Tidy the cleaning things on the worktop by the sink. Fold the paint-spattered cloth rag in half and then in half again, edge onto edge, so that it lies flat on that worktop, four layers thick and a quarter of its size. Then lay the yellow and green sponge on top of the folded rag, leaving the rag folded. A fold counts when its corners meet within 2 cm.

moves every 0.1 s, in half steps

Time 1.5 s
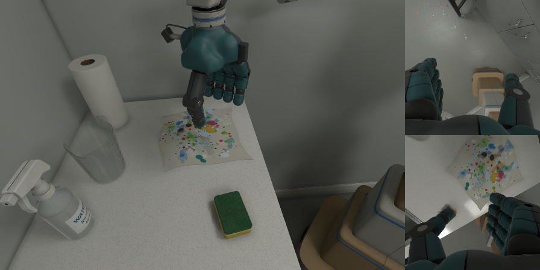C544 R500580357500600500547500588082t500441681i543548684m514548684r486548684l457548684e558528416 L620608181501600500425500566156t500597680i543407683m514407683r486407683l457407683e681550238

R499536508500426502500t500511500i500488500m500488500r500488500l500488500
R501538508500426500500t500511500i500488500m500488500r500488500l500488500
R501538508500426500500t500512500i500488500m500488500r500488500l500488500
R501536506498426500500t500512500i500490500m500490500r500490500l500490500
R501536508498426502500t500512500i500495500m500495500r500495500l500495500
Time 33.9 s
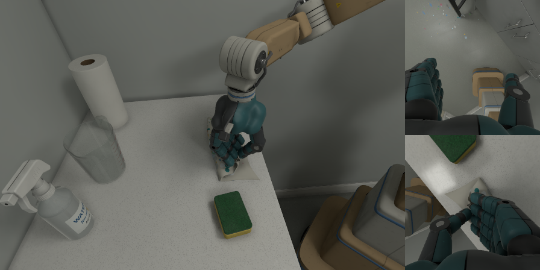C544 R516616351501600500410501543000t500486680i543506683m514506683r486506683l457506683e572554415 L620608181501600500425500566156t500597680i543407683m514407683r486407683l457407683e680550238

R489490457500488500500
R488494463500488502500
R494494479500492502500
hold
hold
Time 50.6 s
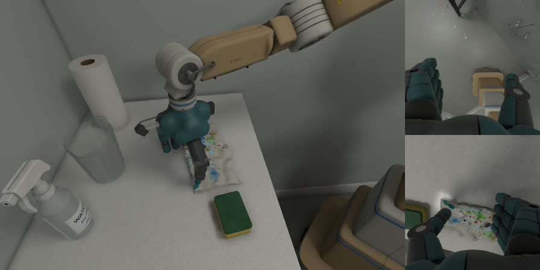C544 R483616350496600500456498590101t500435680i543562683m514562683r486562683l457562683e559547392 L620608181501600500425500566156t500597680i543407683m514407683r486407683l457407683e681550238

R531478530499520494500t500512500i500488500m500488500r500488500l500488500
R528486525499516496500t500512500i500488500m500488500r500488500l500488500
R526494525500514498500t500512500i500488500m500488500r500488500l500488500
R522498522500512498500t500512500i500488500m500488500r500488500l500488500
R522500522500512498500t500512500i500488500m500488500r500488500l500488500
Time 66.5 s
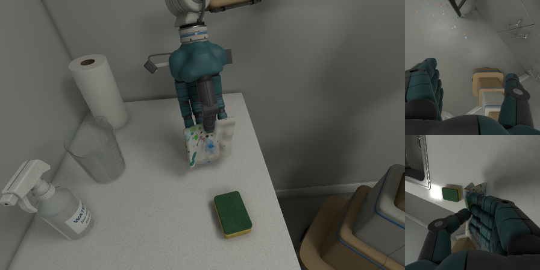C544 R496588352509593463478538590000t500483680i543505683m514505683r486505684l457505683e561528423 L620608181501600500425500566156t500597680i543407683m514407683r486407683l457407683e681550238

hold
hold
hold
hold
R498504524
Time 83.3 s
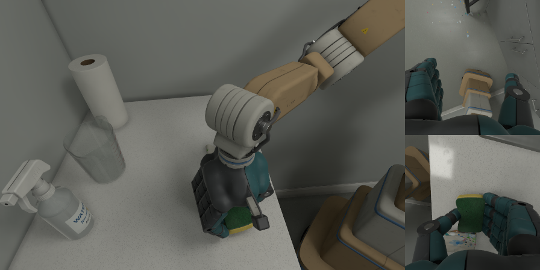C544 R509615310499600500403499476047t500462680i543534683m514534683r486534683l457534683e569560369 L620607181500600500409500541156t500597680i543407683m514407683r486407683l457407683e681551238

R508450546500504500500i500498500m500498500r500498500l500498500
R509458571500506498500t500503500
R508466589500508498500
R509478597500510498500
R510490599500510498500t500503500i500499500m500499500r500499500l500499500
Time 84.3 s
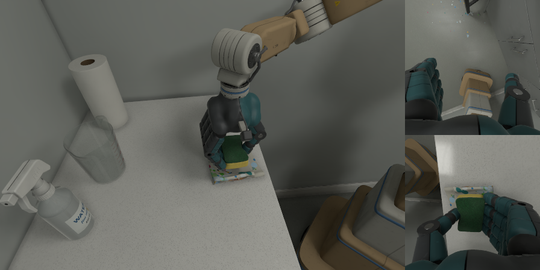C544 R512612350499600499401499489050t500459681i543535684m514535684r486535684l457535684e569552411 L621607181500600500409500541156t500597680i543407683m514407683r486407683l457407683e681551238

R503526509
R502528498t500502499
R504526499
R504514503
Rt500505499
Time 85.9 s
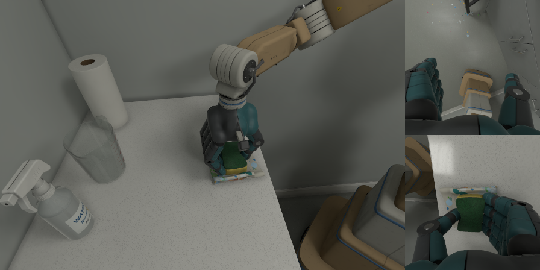C544 R512619350500600500401500489048t500460680i543534684m514534684r486534684l457534684e571555410 L620607181500600500409500541156t500597680i543407683m514407683r486407683l457407683e681551238

Rt500495500i500506500m500506500r500506500l500506500
Rt500490500i500512500m500512500r500512500l500512500
Rt500489500i500513500m500513500r500513500l500513500
Rt500490500m500511500r500511500
Rm500506500r500506500
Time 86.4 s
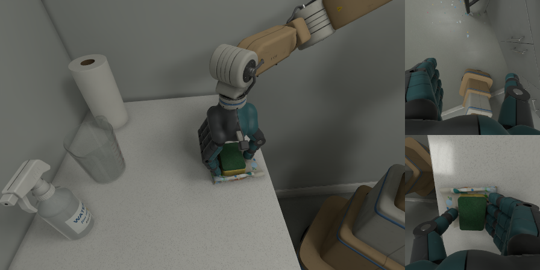C544 R512619350500600500401500489073t500450681i543548684m514548684r486548684l457548684e571555410 L620607181500600500409500541156t500597680i543407683m514407683r486407683l457407683e681551238

Rt500497500m500502500r500502500
hold
R504482501
R504460501
R501442504
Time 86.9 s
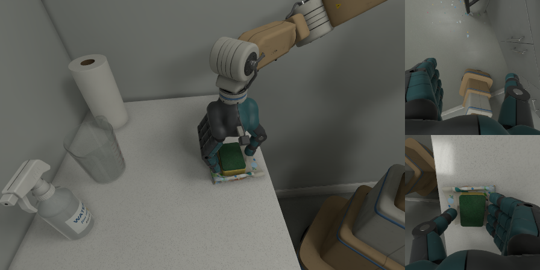C544 R512614350500600500401500489075t500448681i543549684m514549684r486549684l457549684e570554411 L620607181500600500409500541156t500597680i543407683m514407683r486407683l457407683e681551238

R494438509
R485438518
R472436530500500500500
R464434540
R459434545
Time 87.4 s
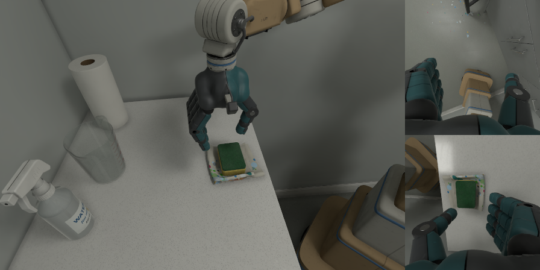C544 R505598357500600500401500489075t500448681i543549684m514549684r486549684l457549684e564541417 L620607181500600500409500541156t500597680i543407683m514407683r486407683l457407683e681551238

R457432547
R457432545
R467446535
R487472518
R501492506
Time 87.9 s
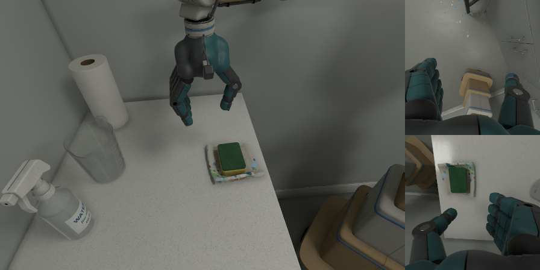C544 R496586366500600499401500489075t500448681i543549684m514549684r486549684l457549684e560528420 L620607181500600500409500541156t500597680i543407683m514407683r486407683l457407683e681551238

hold
hold
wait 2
R506496503
hold
hold
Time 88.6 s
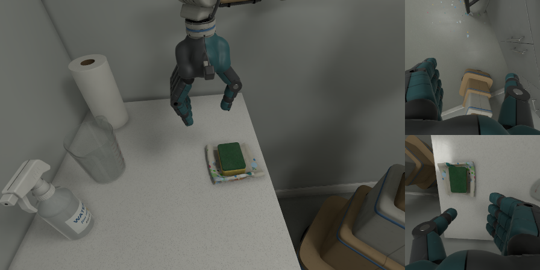C544 R496586366500600500401500489075t500448681i543549684m514549684r486549684l457549684e560528420 L620607181500600500409500541156t500597680i543407683m514407683r486407683l457407683e681551238

hold
hold
hold
hold
hold
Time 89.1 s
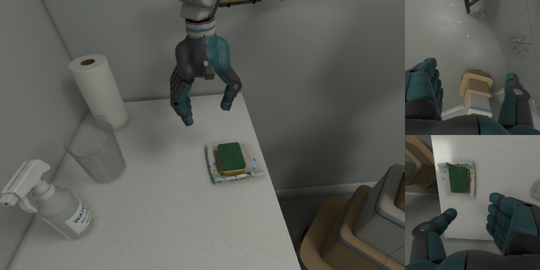C544 R496586366500600500401500489075t500448681i543549684m514549684r486549684l457549684e560528420 L620607181500600500409500541156t500597680i543407683m514407683r486407683l457407683e681551238

hold
hold
hold
hold
hold
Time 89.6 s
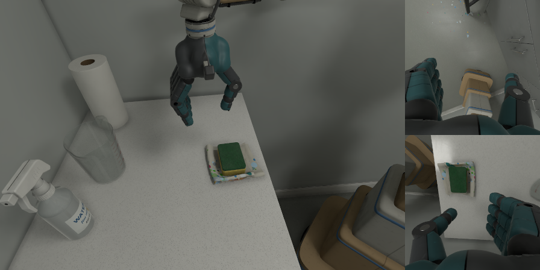C544 R496586366500600500401500489075t500448681i543549684m514549684r486549684l457549684e560528420 L620607181500600500409500541156t500597680i543407683m514407683r486407683l457407683e681551238

done
